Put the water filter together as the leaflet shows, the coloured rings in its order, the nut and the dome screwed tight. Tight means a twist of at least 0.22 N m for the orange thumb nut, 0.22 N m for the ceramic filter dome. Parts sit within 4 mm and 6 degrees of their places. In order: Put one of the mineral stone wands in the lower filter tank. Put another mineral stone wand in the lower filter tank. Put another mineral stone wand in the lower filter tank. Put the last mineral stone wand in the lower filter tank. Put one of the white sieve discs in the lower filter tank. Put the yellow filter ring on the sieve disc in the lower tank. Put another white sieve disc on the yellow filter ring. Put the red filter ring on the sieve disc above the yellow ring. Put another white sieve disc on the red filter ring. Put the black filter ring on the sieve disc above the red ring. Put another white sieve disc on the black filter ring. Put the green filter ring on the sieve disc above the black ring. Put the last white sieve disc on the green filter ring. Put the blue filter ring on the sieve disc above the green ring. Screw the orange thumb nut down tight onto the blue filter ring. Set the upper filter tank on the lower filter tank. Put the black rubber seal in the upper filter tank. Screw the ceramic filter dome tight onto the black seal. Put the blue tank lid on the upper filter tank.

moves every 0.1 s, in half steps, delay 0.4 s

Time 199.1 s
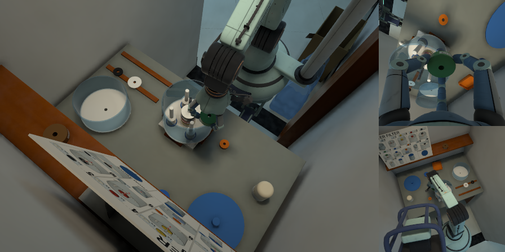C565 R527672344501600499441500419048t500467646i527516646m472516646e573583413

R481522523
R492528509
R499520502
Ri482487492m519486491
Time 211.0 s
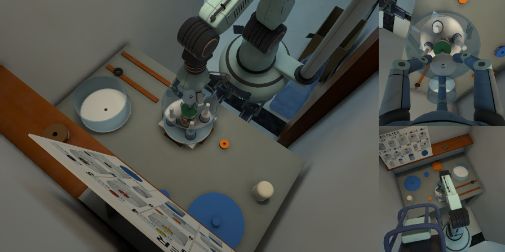C565 R517675358500600500439500420047t500470646i529516646m473516646e575582416

hold
R500502500
R500502500
hold
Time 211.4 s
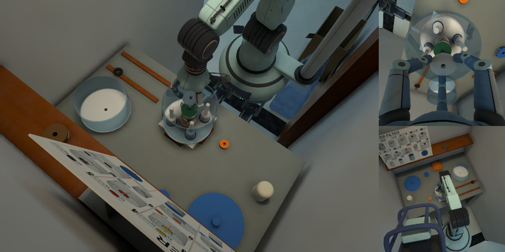C565 R517677358500600500439500420047t500470646i529517646m473516646e575582415

R500502500
R500504500
R500506500
hold
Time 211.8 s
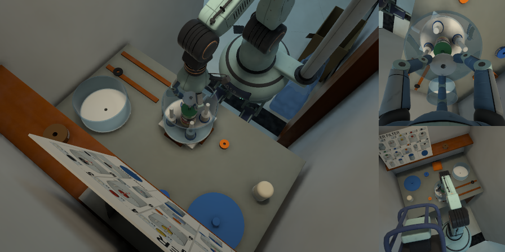C565 R517677358500600500439500420047t500470646i529517646m473516646e575582415

hold
hold
R499514502
R497526501
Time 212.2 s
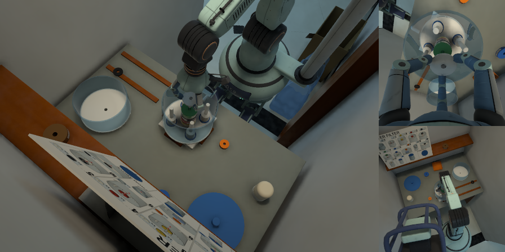C565 R517678358500600500439500420047t500470646i529517646m473516646e574582415

R498530499
R500530500
R502532501
R500534500
R498532499
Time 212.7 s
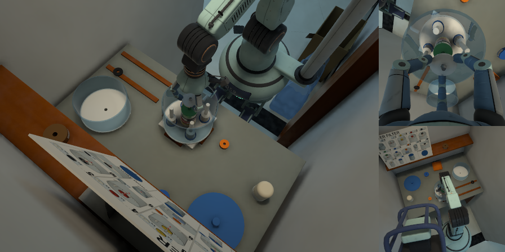C565 R517682358500600500439500420047t500470646i529517646m473516646e573583414

R500532500
R502530501
R500524500t501509497i484492494m515495495
R500514500t500503499i494497499m505498499
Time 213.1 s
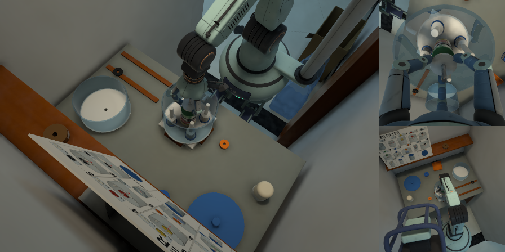C565 R517689358500600500439500420047t500470646i529517646m473516646e571583411

R499504497t500499500i501500500m499500500
Rt500497500i502501500m497502500
R499500497t500495500i505503500m495503500
Rt500491500i507504500m493504500
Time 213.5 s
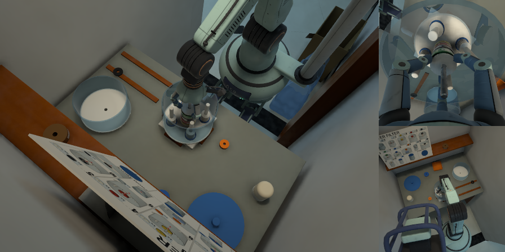C565 R517694358500600500439500420047t500470646i529517646m473517646e569584409

Ri503502500
Rt500496500m497501500
hold
R500496500
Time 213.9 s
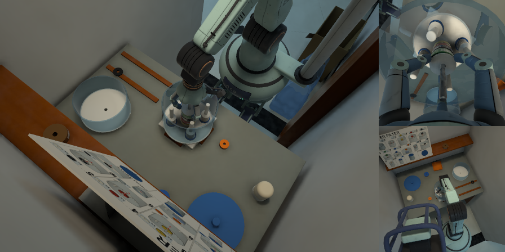C565 R517694358500600500439500420055t500466646i532518647m470518646e569584409

R501476498
R501452498
R500430500
R498418499
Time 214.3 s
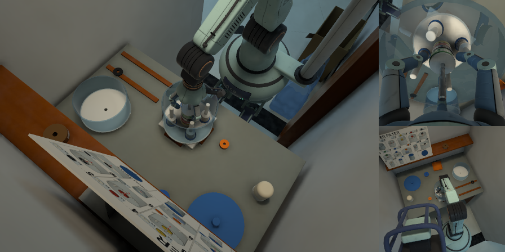C565 R517694358500600500439500420063t500460646i534520646m466520646e569584409

R496426491
R495444478500504500500t500499500i501500500m499500500
R490470449497508501500
R482492423497510501500t500498500i502501500m498501500
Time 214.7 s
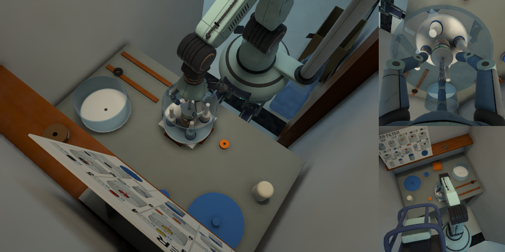C565 R517683358500600500439499420063t500460646i534520646m466520646e573583414

R475510404497512501500
R472522398494512501500t500497500i502502500m498502500
R472532398492514502500
R473540400492516502500i502501500m498501500
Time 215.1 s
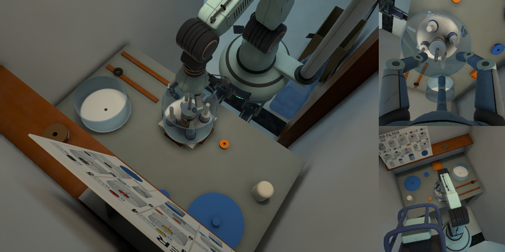C565 R515672350499600499436498423064t500460646i535520646m465520646e570584410

R472550402492516502500
R470558405492516502500
R471562411492516502500
R472566414492514502500
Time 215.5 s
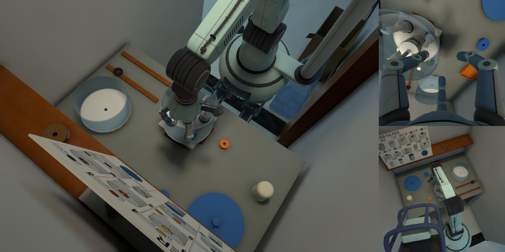C565 R509677328498600496429496430069t500457646i537521646m463522646e559590395

R470572415492512502500
R470574420493512503500
R472572428494508501500
R477570438494506501500
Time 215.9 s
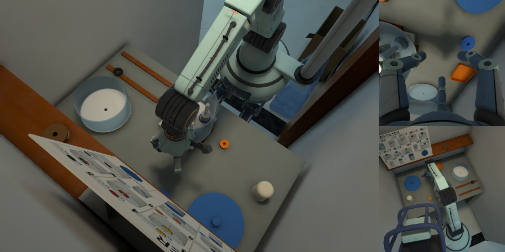C565 R503690308497600492421492439071t500457646i538522646m462522646e550601380

R484558457
R490540478
R495520492
hold
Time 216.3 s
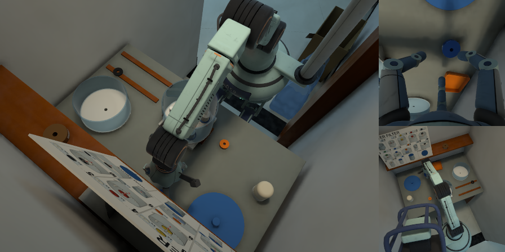C565 R497705292496599489417490445071t500457646i538522646m462522646e543616367

R500502500
hold
hold
hold
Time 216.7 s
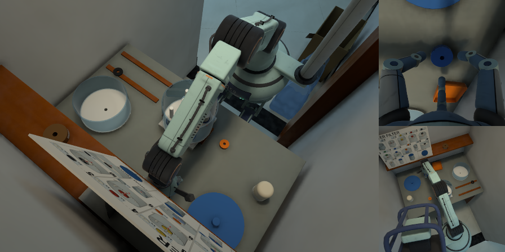C565 R495712287495599488416489446071t500457646i538522646m462522646e542620364

R498520496
R497538493i499500500m500500501
R499540494t500504500i494497500m505497500
R499532497i496498500m504498500
R499520502t500505500i496498500m504498500
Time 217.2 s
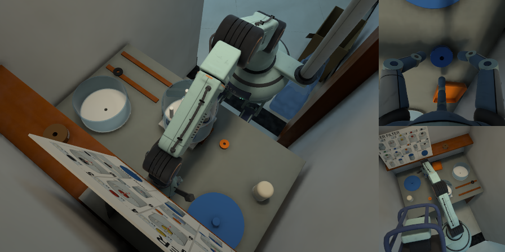C565 R495714287495599488416489446071t500457646i538522646m462522646e541621363

R500508504501500498500t500501500i499499500m501500500
R502504515506500499500t500506499i492495498m508495498
R502504527509500496500t500512497i483490495m516490495
R501504536512500496500t500518495i477487491m522487492
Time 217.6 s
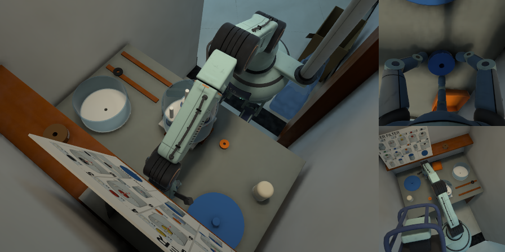C565 R495721286495599488416489446063t500460646i534520646m466520646e540624361

R500502538512500496500t500498502i504502502m497502502
R501502532510500495500t500497501i506503502m495504502
R501502524509500496500t500496501i507504502m495504502
Ri504502501
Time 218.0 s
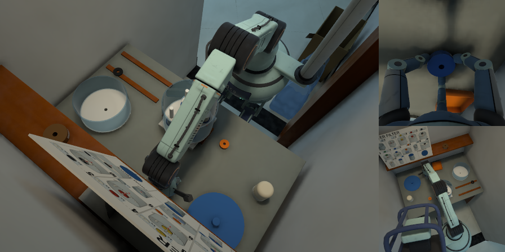C565 R495721292497600494416494446049t500466645i527516645m472515645e540623362

Rt500499500i500501500m499500500
Rt500501500i499499500
Rt500505500i495497500m504497500
hold
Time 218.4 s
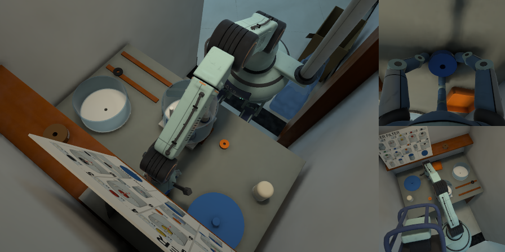C565 R495722297500600500416500446059t500462647i533519647m468519647e539623363

Rt500505500i495497500m504498500
Rt500502500i499500500m505497500
Rt500504499i494497498m505497498
Rt500511497i485492495m513492495
Rt500518494i477487491m521488491
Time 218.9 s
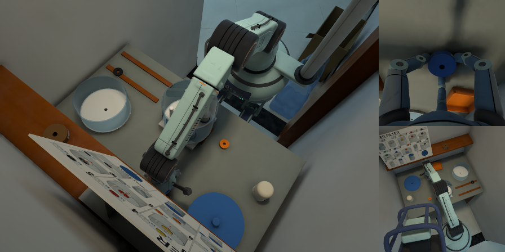C565 R495722297500600500416500446052t500466647i530517647m471517647e539623363

Rt500518493i477487490m521488490
Ri479486490m521488491
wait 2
R502478504500498500500
R504454509
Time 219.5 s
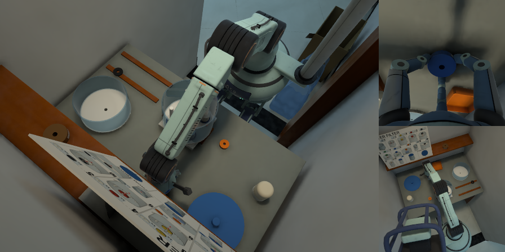C565 R495722297500600500416500446048t500468646i528517646m473516646e539623363

R510434522500494500500
R514420537500490500500
R520412550501488498500
R524412560501488498500
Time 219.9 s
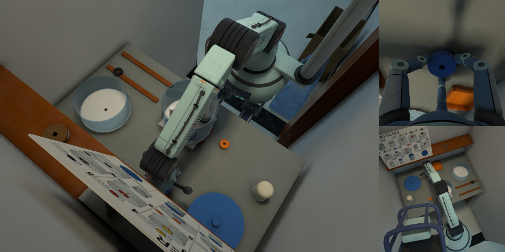C565 R496717298500600500417500445048t500468646i528517646m473516646e540620364

R525416563501486498500
R523418564500484500500
R524422567502484501500
R525426573503484499500i480485491
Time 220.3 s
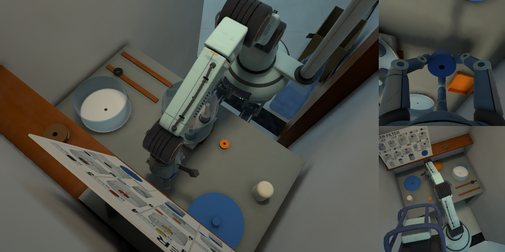C565 R500699308500600500421500438048t500468646i528517646m473516646e546606375

R527436578501484498500
R530442585501486498500
R529448589503488499500
R530454592503488499500
